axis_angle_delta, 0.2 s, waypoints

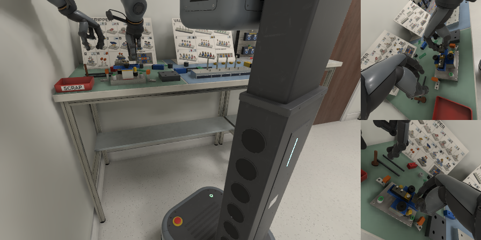R 512 85 963, 0 1 -100, 93 -37 -1, 14, tips 16 32 123, 25 62 125, 6 62 124, -13 42 57. L 588 221 1005, 0 0 -100, -33 94 0, 36, tips 17 -21 124, 26 -73 125, 6 -73 124, -13 -40 66. Base. Camera -278 454 1104, 68 -55 -48, -63 -78 1

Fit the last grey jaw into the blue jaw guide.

right position: 0.1 0.0 -0.4; rotation: -0.40 -0.92 0.00 3.2; gripper: 0.0; thumb: 0.2 1.8 -0.6; index: -0.1 -1.0 -0.3; middle: 0.0 -0.8 -0.4; ring: 0.0 -0.1 0.1
left position: 0.0 0.0 0.0; gripper: 3.6; thumb: 0.0 0.1 0.0; index: 0.0 0.0 0.0; middle: 0.0 0.0 0.0; ring: 0.0 0.0 0.0
base: 0.0 0.0 0.0
